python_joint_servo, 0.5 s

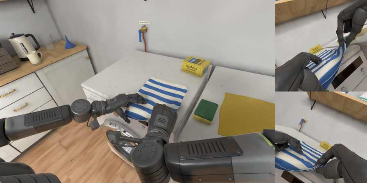R joints 103 -12 -105 110 -164 96 -59, 424 211 43, 53 32 -79, 80 11 59, 0, tips 14 39 126, 24 50 126, 8 52 126, -10 43 56, -22 42 51. L joints 126 106 -136 124 142 -8 -61, 436 328 -8, 46 -41 -78, -76 27 -59, 96, tips 15 10 124, 23 -104 125, 7 -103 125, -10 -40 66, -22 -39 59. Torso joints 183. Head 36 32. Camera 147 57 425, 59 50 -63, 58 -81 -9
right.servo_j([1.792, -0.203, -1.836, 1.912, -2.859, 1.681, -1.037])
right.gripper.move(0.000)
right.move_thumb(0.014, 0.039, 0.126)
right.move_index(0.024, 0.050, 0.126)
right.move_middle(0.008, 0.052, 0.126)
right.move_ring(-0.010, 0.043, 0.056)
right.move_little(-0.022, 0.042, 0.051)
left.servo_j([2.193, 1.846, -2.380, 2.158, 2.481, -0.139, -1.060])
left.gripper.move(0.096)
left.move_thumb(0.015, 0.010, 0.124)
left.move_index(0.023, -0.104, 0.125)
left.move_middle(0.007, -0.103, 0.125)
left.move_ring(-0.010, -0.040, 0.066)
left.move_little(-0.022, -0.039, 0.059)
torso.move(0.183)
head.move(0.634, 0.552)

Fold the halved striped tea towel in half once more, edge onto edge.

right.move_thumb(0.017, 0.061, 0.117)
right.move_index(0.021, 0.041, 0.122)
right.move_middle(0.005, 0.041, 0.120)
right.move_little(-0.021, 0.041, 0.052)
left.servo_j([2.166, 1.804, -2.331, 2.143, 2.476, -0.129, -1.015])
left.gripper.move(0.080)
left.move_thumb(0.015, -0.001, 0.124)
left.move_index(0.023, -0.094, 0.125)
left.move_middle(0.007, -0.093, 0.125)
head.move(0.632, 0.552)
